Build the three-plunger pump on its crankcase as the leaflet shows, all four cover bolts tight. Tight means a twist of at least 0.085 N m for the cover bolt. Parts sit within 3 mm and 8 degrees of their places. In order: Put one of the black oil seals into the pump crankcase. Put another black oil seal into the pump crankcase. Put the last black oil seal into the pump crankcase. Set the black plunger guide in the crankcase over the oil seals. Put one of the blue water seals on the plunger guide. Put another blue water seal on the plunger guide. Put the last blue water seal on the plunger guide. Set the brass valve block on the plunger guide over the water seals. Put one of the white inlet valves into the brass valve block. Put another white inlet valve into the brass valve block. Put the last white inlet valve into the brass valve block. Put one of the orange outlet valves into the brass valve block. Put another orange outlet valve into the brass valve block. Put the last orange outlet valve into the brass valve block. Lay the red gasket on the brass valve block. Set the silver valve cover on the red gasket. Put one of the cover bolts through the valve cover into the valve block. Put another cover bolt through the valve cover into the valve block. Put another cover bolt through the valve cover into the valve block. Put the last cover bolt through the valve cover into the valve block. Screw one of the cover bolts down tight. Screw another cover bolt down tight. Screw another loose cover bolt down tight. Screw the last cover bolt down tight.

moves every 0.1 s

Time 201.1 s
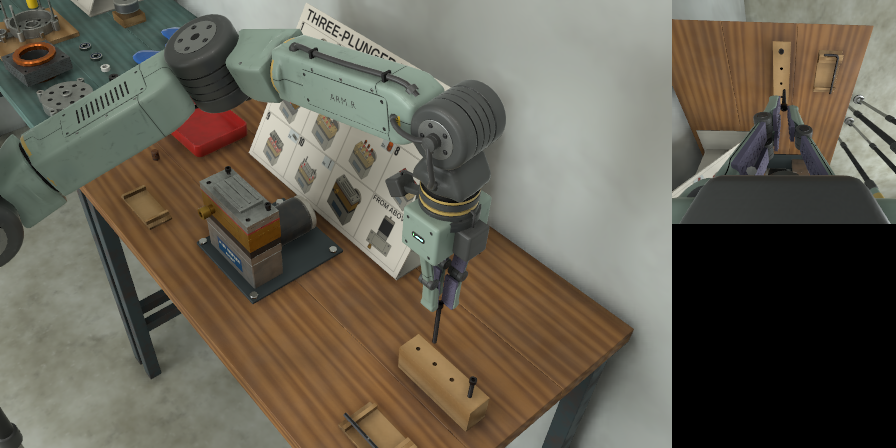C544 R526661387501600500424501435009e459617442

R461485534500495501500e470485543
R460488535500495501500e468488541
R459489536500495501500e465490540
R458489535500495501500e468500538
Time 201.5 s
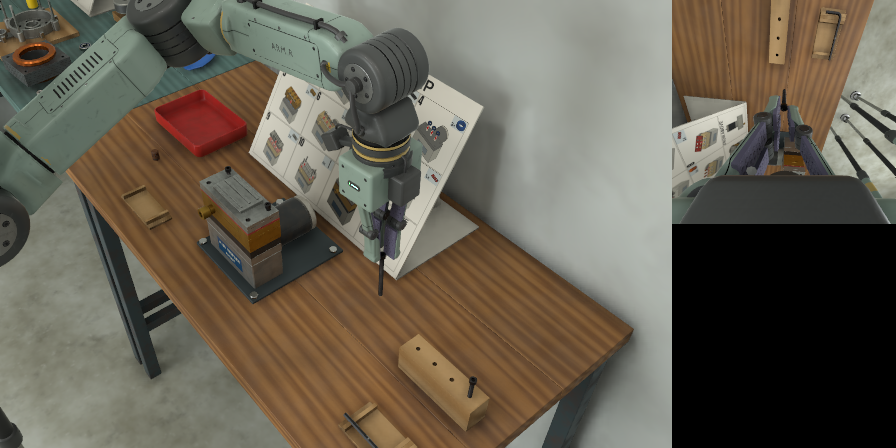C544 R509655402501600500429501429009e445612460

R458489534500495502500e470508537
R459489535500495502500e466506534
R459489536500495501500e461500531
R458489535500495501500e458499529
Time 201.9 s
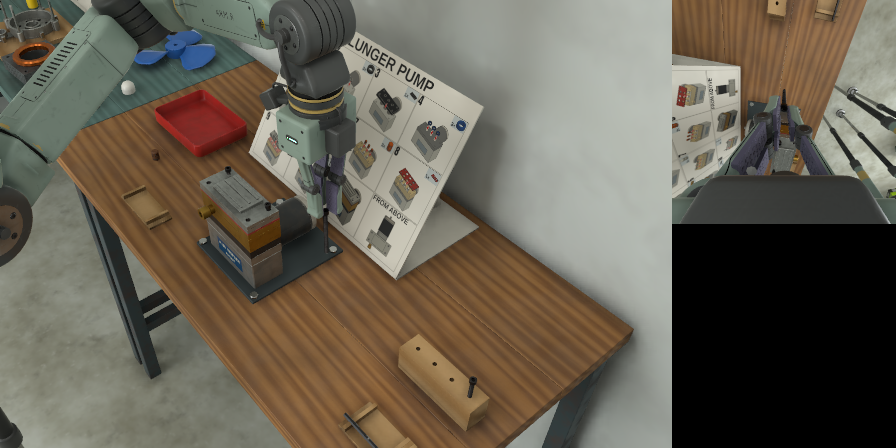C544 R491650417501600500434501425009e429613475

R459489534500495501500e458500525
R458490535500494501500e455502523
R459490535500495501500e451497519
R459490535500495502500e448496516
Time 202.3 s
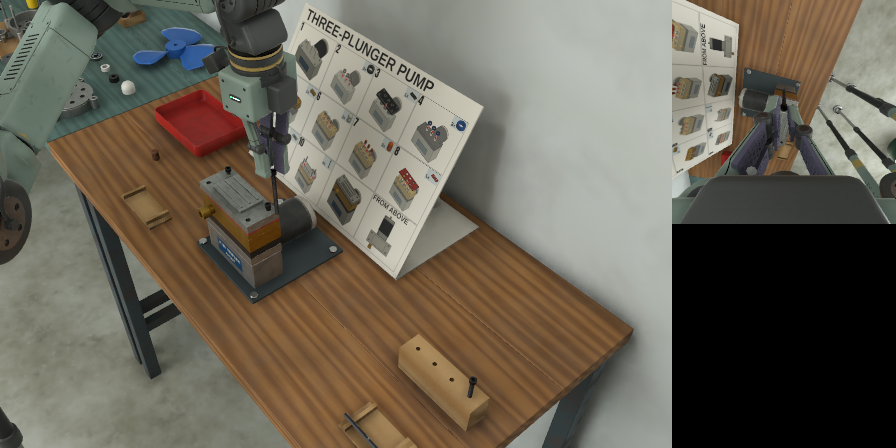C544 R473646431501600500440501420009e409613485

R459489535500495501500e450501514
R460491534500495501500e454508512
R462493534500495501500e456510510
R466496529500496501500e458507506
